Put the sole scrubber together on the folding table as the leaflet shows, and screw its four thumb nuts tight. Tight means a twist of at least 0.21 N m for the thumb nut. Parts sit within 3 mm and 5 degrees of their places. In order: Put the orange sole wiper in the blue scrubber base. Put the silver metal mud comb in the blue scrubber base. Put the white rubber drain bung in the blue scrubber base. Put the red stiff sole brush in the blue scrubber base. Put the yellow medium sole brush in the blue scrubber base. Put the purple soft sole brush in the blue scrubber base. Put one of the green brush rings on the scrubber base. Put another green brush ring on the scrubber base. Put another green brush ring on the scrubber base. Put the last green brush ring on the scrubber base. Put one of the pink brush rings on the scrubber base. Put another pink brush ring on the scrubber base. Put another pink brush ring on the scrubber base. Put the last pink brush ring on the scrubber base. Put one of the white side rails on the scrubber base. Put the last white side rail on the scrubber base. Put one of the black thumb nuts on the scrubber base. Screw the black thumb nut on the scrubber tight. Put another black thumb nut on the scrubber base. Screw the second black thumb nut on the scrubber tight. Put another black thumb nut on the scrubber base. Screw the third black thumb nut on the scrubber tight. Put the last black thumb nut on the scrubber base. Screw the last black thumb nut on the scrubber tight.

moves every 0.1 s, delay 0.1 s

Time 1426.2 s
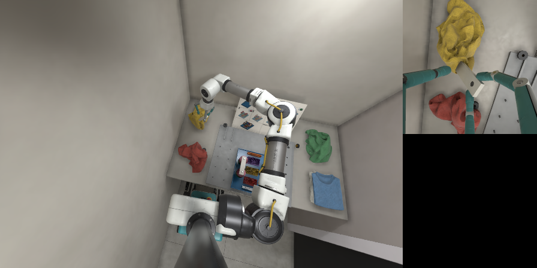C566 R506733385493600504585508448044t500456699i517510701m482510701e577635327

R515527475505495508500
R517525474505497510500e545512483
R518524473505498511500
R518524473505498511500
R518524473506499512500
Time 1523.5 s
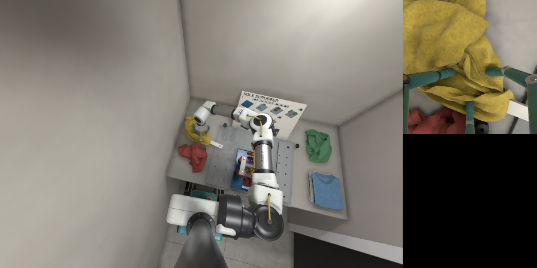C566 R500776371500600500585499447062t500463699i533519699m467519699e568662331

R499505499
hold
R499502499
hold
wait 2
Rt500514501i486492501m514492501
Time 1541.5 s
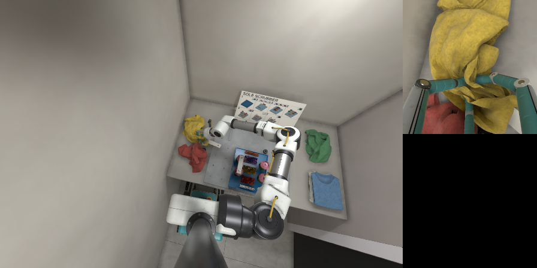C566 R493775369455587521579550464009t500495699i510508696m487506696e596670319

R424497531
R446495521m519487492
Ri485480493m519486492
hold
Ri484482491m520489491
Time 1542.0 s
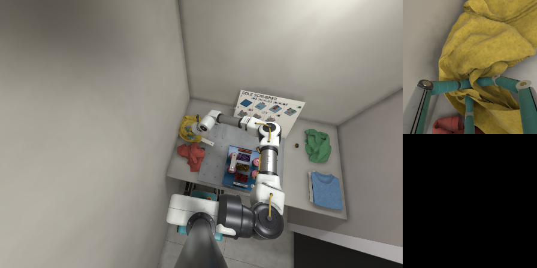C566 R474775377456587521579549464009t500501696i509513696m485507696e578673326

Rm521490491
hold
hold
R498499500
hold
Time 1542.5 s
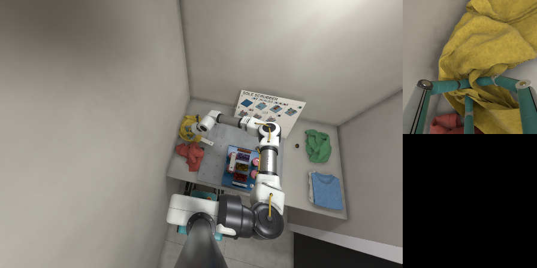C566 R475775377455587521579549464009t500501696i509512696m485507696e579673326

hold
hold
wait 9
Rt500483503i516502503m489508503
Rt500485502
Rt500484502i514503503
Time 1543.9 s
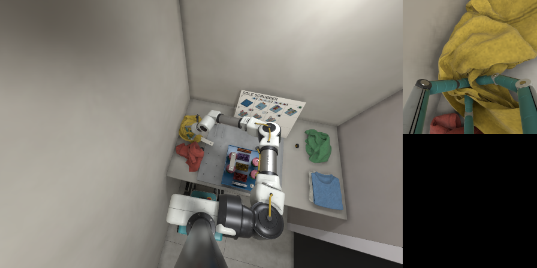C566 R474775377455587521579549464026t500489698i519512698m479512698e579673326

Rt500484501m496503501
Rt500485501
hold
hold
hold
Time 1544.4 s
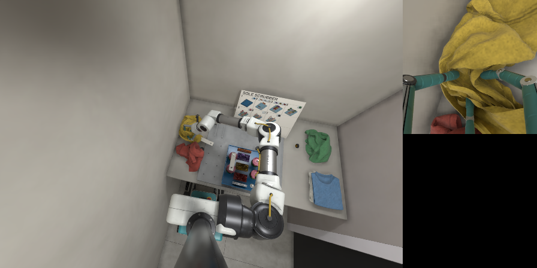C566 R474775377455587521579550464044t500472699i524514699m475514699e580673326

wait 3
R500495499500499498500
R501489498500498496500e497488503
R502482498499497494500
R503477497499496492500
R504472497498494491500
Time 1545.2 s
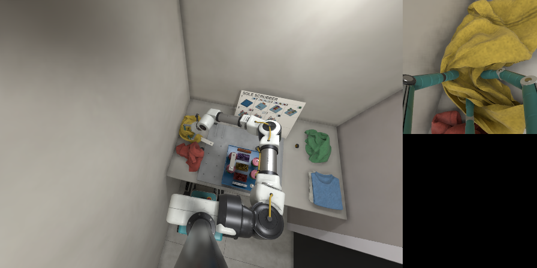C566 R476772377458589520582546465044t500471699i524514699m475515699e579671326

R506471496498491489500
R507475496499487489500
R508482495500483489500
R508489495500481490500
R508493496500480490500
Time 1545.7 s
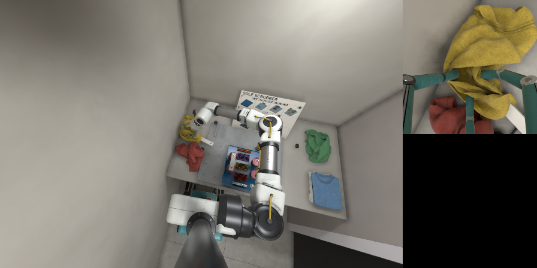C566 R479764375469594513592533479045t500471699i525514699m475515699e577662329

R507496495500479490500
R508497495500479490500
R508498495500479490500
R508498495500479490500
R508498494500479490500
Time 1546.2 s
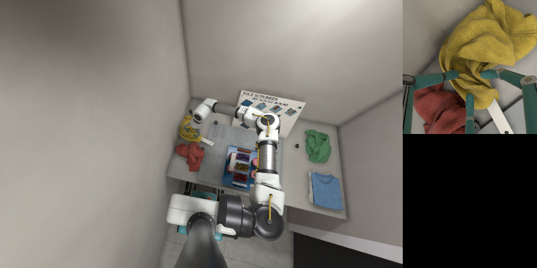C566 R484763372480598505598519510045t500471699i525514699m475515699e573659330

R507497493500478491500
R507497494500479491500
R507497494500479491500
R507498495500481491500
R506498495501482492500
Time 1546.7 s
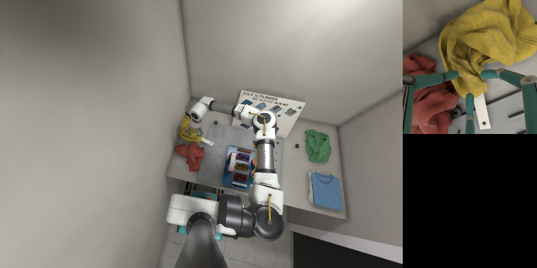C566 R487762370491600501593508535045t500471699i525514699m475515699e569658331

R505498496501485493500
R504497496500487494500
R503498497500490495500
R503499498500493496500
hold
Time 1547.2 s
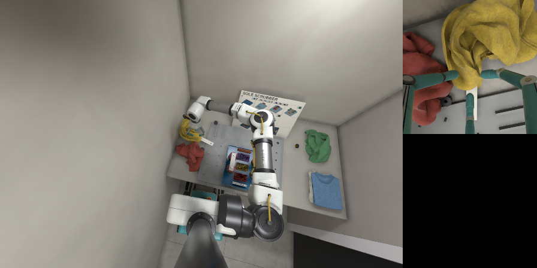C566 R490762369500600501584500554045t500471699i525514699m475515699e566655332

R500499499500498499500
hold
hold
hold
Rt500491500i508505500m480511501
Rm477513502
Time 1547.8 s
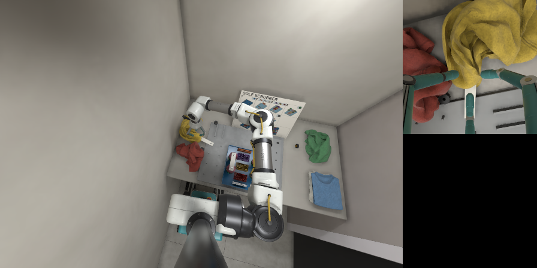C566 R490762368500600500583499555045t500471699i525514699m475515699e565655332

Rm477513501
Rm477513498
Rm481511498
Rm485509499
Rm491505500
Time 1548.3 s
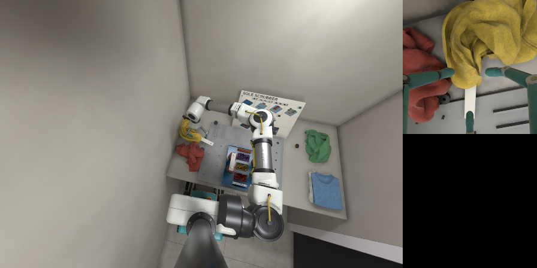C566 R490762368500600500583499555087t500462699i532519699m435537699e565655332

Rm493504500
Rm493504500
Rm493504500
Rm494504500
Rm496502500
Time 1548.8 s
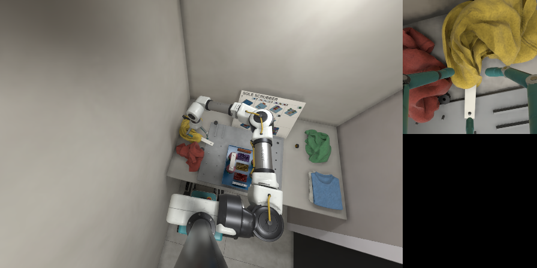C566 R490762368500600500583499555096t500462699i532519699m423544700e565655332

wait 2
R499502499
R499505500500501499500
R500508500500502499500
R500511501499503498500
R501513501499504498500
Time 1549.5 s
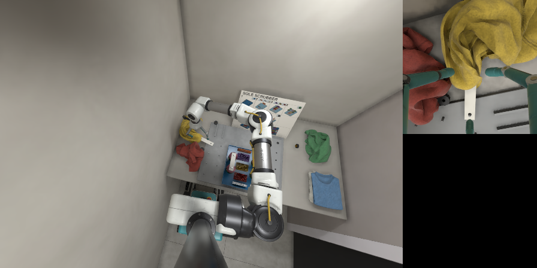C566 R490764369501600500584499554097t500462699i532519699m422545700e565656332

R501515501499504498500
R501516501499504498500
R501517502499504497500
R500517502499503497500
R499517502499503497500
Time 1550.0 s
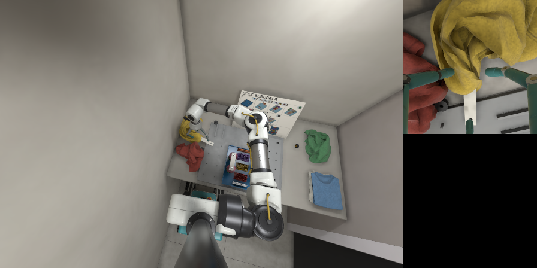C566 R491770369504600498587497549097t500462699i532519699m422545700e562660332

R499516501499502497500
R499514501499501498500
R498511501499500498500
R498510500
R498508499
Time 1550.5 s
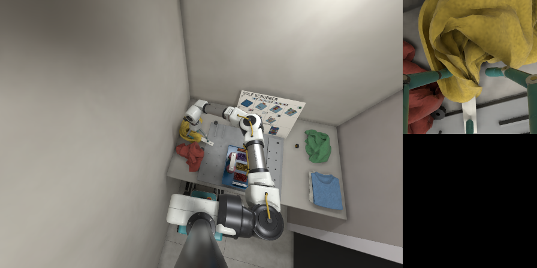C566 R492777370508600496588495548097t500462699i532519699m422545700e557665332

R499506499500500499500
R499503499500500499500
Rm502500500
Rm503499501
Rm505498502
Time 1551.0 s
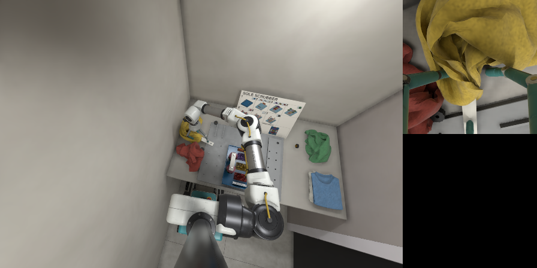C566 R492778370509599495588494548098t500462699i532519699m421546699e555666332

hold
Rm506497503
Rt500504500i497498500m504498502
Rt500511502i489494502m500499501
Rt500516499i478487494m502499500
Rt500517499i478487494m502498500
Rt500519497i479487492m504497500
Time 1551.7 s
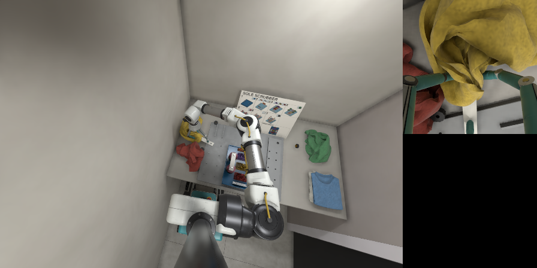C566 R492778370510599495588494548073t500478699i513508695m421546699e555667332

Rt500516498i482489493m505495501
Rt500516498i483490493m506495502
Rt500517497i483489493m507494503
Rt500518495
Rt500517495i488488494m508494505
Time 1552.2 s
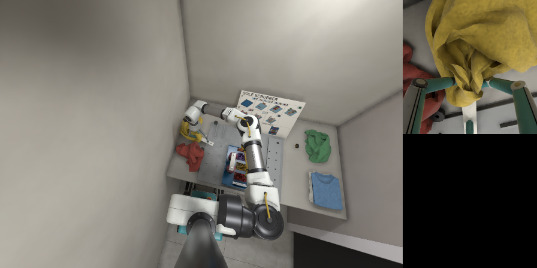C566 R492778370509599495588494548058t500490700i498506692m422545699e555666332

Rm509495505
hold
Rm510495503
Rm510495502
Rm507497500
Rm504499499
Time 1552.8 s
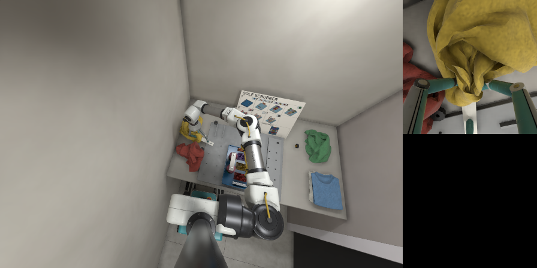C566 R492778370510599495588494548058t500492700i496507691m423545700e555666332

Rm503499499
R500501500
hold
Rm504498502
Rm505498504
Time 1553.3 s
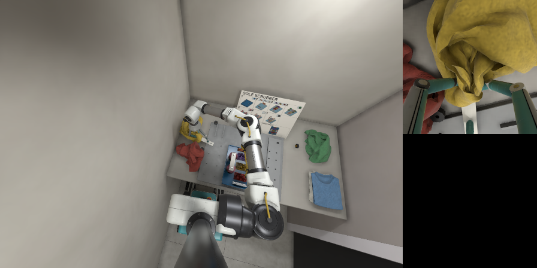C566 R492778370509599495588494548058t500492700i496507691m422545698e555667332

hold
Rm506497505
Rm507496504
Rm508495503
Rm507495501
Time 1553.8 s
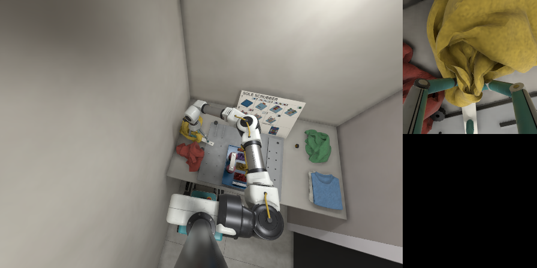C566 R492778370510599495588494548059t500492700i495507691m421546701e555666332

Rm502498499
Rm499500497
Rm499501497
Rm501500498
Rm503499500
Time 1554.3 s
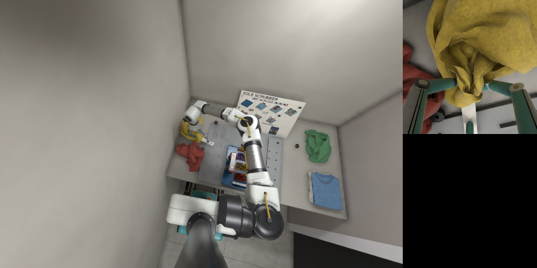C566 R492778370509599495588494548060t500492700i495507691m420546697e555667332

Rm506497503
R500499499501500501500m507497505
R500497499502500503500m508496506
R500496499504500506500m508496506
R501495499505500508500m509495506
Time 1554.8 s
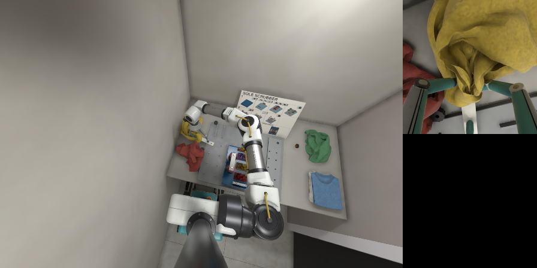C566 R492777370507600496588495548059t500492700i495507691m421546700e557666332

R501495498506500509500m511494504
R502495498506500510500m509495502
R502496497506500510500m500501498
R501497498505500508500m495504495
Rm494505494
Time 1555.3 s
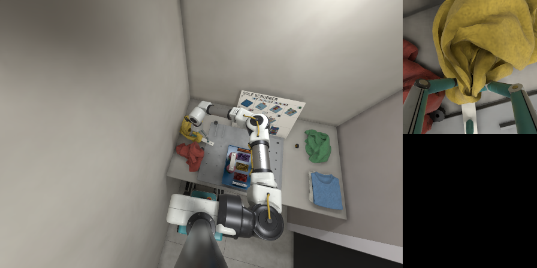C566 R492774370498600502588501548059t500493699i493506691m421546700e566663331

Rm495504495
Rm501500498
Rm507495503
Rm512492507
Rm507494506
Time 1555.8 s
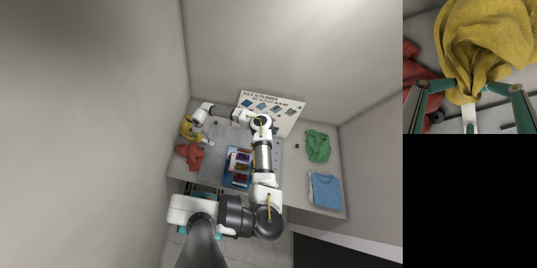C566 R492774370495600504588502548061t500493699i493506690m418548697e568663331

Rm507494506
Rm508493506
R499499499503500504500m511491506
R501497498505500508500m514490505
R502495498507500511500m512491503
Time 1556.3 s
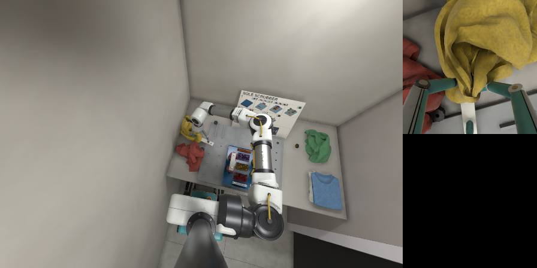C566 R492773370495600505588502548061t500493699i492506690m419546701e569662331

R502494498507501513500m507494501
R500496498506500511500m503498499
Rm502500498
Rm503501498
Rm506500500
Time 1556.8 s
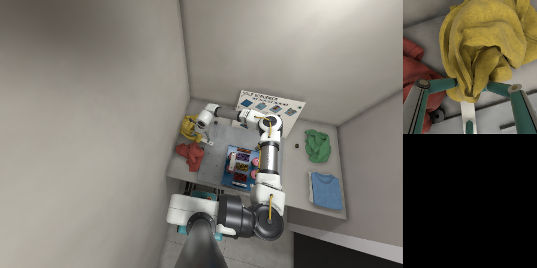C566 R492771370485598510587509548060t500493699i491506690m420546697e577662329

Rm508499502
Rm510497505
Rm509497506
Rm508496506
Rm508495506
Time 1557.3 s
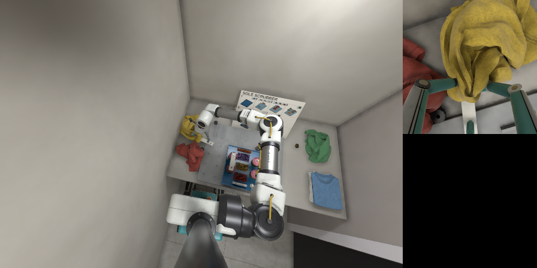C566 R492771370484598510587509548060t500493699i491506690m421547700e577661329

R500502500503500504500m510493505
R501500499505500507500m511492503
R502500498506500509500m507494501
R502499498507500510500m502497499
R500500498505500509500m501498498
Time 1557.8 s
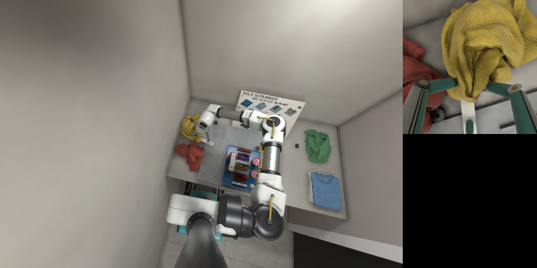C566 R492769370481597513587510548059t500493699i491505690m421545700e580661328

Rm502498498
Rm504498499
Rm506497502
Rm508497505
Rm508497506
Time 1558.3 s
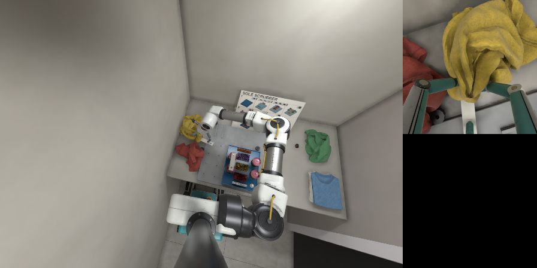C566 R492769370476596515586513549060t500493699i491505690m421546697e584661326

Rm508496506
Rm508496506
Rm509495505
Rm510494504
Rm511493502
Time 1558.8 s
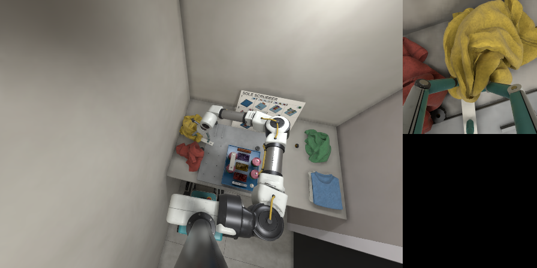C566 R492768370477596515586513549059t500493699i491505690m422546701e584661327

Rm506495500
Rm503497499
Rm504496499
Rm505495500
Rm507495502
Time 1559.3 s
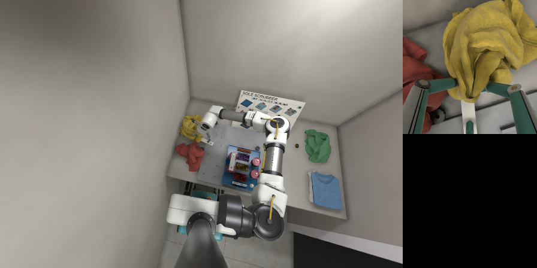C566 R492769370477596515586513549060t500493699i490505689m421545697e584661327

Rm508494505
Rm508495506
hold
Rm508495506
Rm509495505
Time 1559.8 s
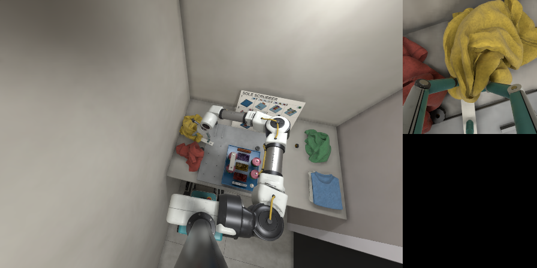C566 R492768370477596515586513549060t500493699i490505689m421545700e584661327

Rm510494504
Rm511494502
Rm506496500
Rm503498499
Rm503498499
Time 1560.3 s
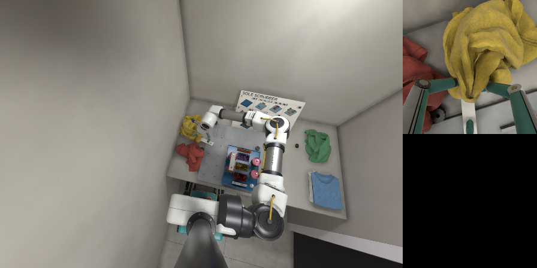C566 R492769370477596515586513549060t500493699i490505689m421545699e584661327

Rm505496500
Rm507496502
Rm508495504
Rm509494506
Rm508495506
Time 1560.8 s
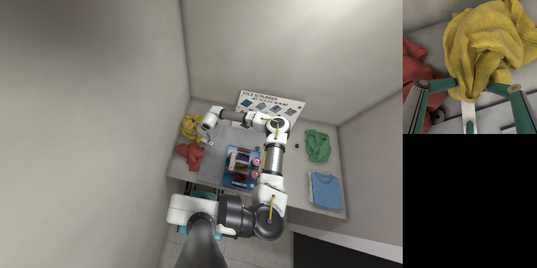C566 R492769370477596515586513549060t500493699i490505689m421545698e584661327

Rm508495506
Rm509494505
hold
Rm510493502
Rm505496500
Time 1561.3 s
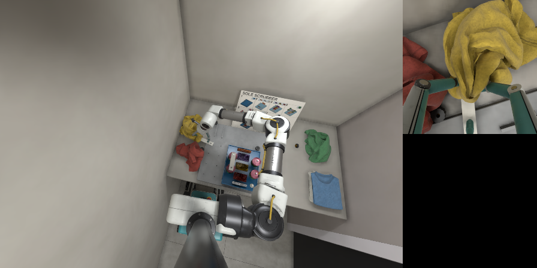C566 R492768370478596515586513549059t500493699i490505689m422545701e584661327

Rm501499498
Rm501499498
Rm503498499
Rm505496501
Rm507495504
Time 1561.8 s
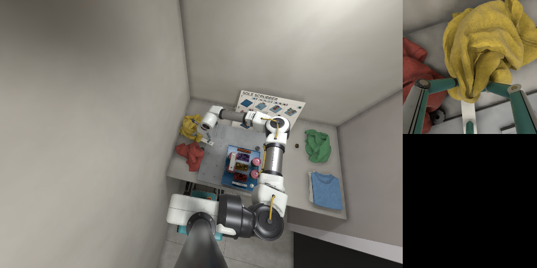C566 R492769370477596515586513549060t500493699i490505689m421546697e584661326

Rm508495506
hold
Rm508495506
Rm509495505
Rm510494505
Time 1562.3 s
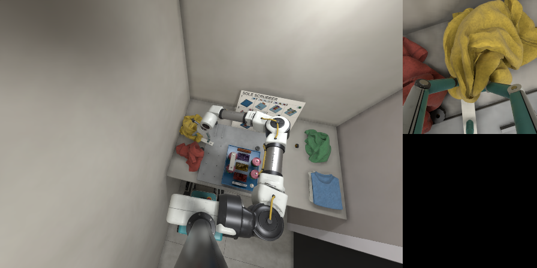C566 R492768370477596515586513549060t500493699i490505689m421546701e584661327

Rm511493503
Rm509495501
Rm503497499
Rm502498498
Rm504497499
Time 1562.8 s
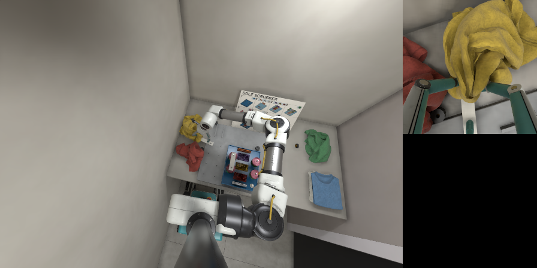C566 R492769370477596515586513549059t500493699i490505689m421545699e584661327

Rm505496501
Rm507496503
Rm508495506
hold
Rm508495506
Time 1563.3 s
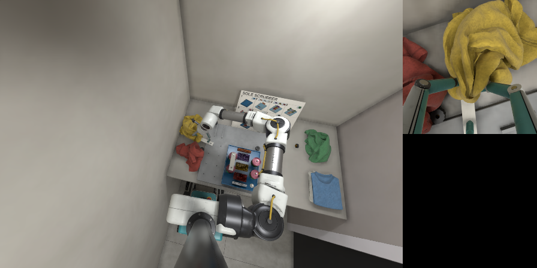C566 R492768370477596515586513549060t500493699i490505689m421546699e584661327

Rm509495505
Rm509494505
Rm510493503
R498505500504500506500m510494502
R499504499505500508500m504497499
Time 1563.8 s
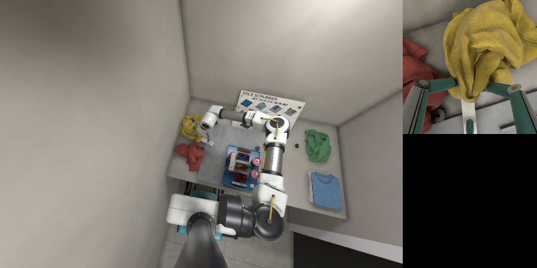C566 R492768370477596515586513549059t500493699i490505689m421545700e584661327

R499503499506500510500m503498499
R499503499506500510500m505497499
Rm507496501
R498505499504500507500m509495504
Rm508496506
